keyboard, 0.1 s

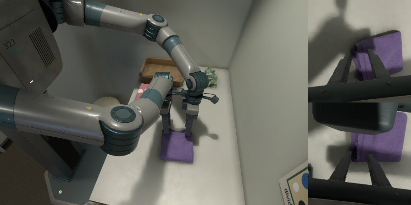R 58 718 490, 11 97 -20, -21 -17 -96, 44. L 156 717 479, -4 98 -20, -19 -21 -96, 45. Base. Camera 772, -1 74 67, 100 1 0

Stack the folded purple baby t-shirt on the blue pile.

R> f4 L> a1 f4 s1
